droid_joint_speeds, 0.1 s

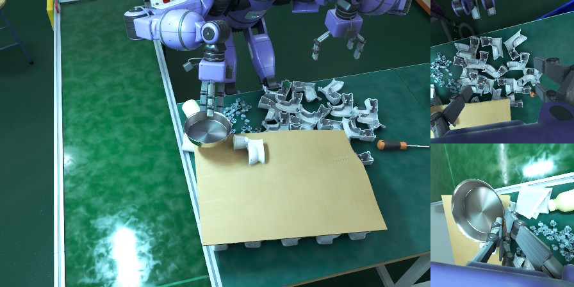R joints 106 93 -43 109 -101 94 153, 667 -335 196, 43 -16 -89, -83 32 -46, 2. L joints 131 70 -53 104 -71 115 -110, 559 125 251, 0 0 -100, 0 100 0, 128. Torso joints 216. Camera 1582 -552 1185, -61 16 -78, 23 97 1

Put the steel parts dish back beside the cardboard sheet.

[0.22, -0.57, -0.08, -0.33, -0.30, 0.07, -0.26, 1.00, 0.00, 0.00, 0.00, 0.00, 0.00, 0.00, 0.01, 0.00, 0.000]
